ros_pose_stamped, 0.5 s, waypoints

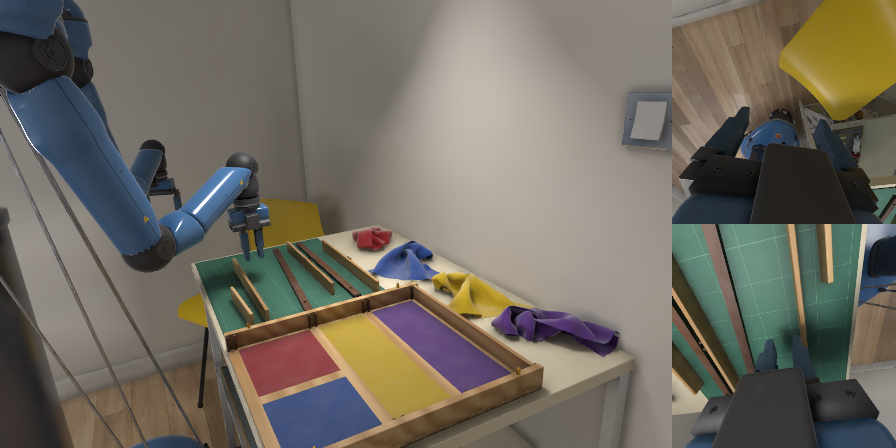R 421 64 873, 1 0 -100, -100 0 -1, 24. L 245 639 870, 0 1 -100, 92 -39 -1, 94. Base. Camera 195 -1021 1286, 37 88 -31, 91 -41 -7
right_pose: {position: {x: 0.4208, y: 0.0642, z: 0.8729}, orientation: {x: -0.706, y: 0.709, z: -0.002, w: 0.002}}
right_gripper: {position: 0.0242}
left_pose: {position: {x: 0.2451, y: 0.6387, z: 0.8700}, orientation: {x: -0.833, y: -0.553, z: -0.001, w: 0.004}}
left_gripper: {position: 0.0940}
base: {forward: 0.0000, left: 0.0000, turn_left: 0.000}

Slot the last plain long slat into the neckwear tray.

right_pose: {position: {x: 0.3875, y: 0.0988, z: 0.8672}, orientation: {x: -0.706, y: 0.709, z: 0.001, w: 0.002}}
left_pose: {position: {x: 0.2452, y: 0.6388, z: 0.8700}, orientation: {x: -0.833, y: -0.553, z: -0.001, w: 0.004}}
base: {forward: 0.0001, left: 0.0001, turn_left: 0.000}
